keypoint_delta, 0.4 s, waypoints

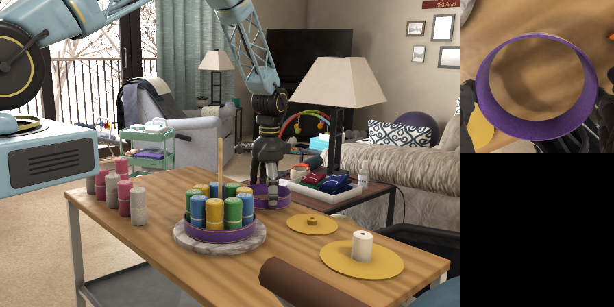R 118 425 1219, 0 100 0, -10 0 100, 140, tips 0 -84 176, 30 95 176, 0 80 179, -30 95 176. Camera 473, 0 24 97, 100 -1 0

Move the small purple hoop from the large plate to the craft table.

R500506500499501515501500486t500507502i500500500m500487502r500500500
